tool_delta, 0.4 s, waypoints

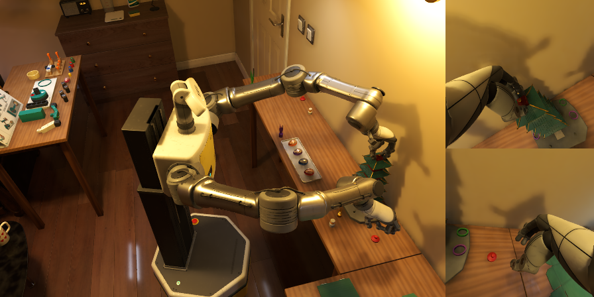R 478 1084 712, 10 99 2, 91 -8 -40, 44, tips 14 21 134, 26 81 135, 7 81 135, -11 44 71. L 517 944 929, 0 100 1, -98 1 -21, 19, tips 16 -32 134, 26 -67 135, 7 -67 135, -11 -46 60. Base. Camera 1995, -5 68 73, 100 8 0

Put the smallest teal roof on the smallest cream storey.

R500500500500500500489t501505500i500494500m500494500r500500500 L500500500500500500501t500501500i500499500m500499500r500501501 B500500500
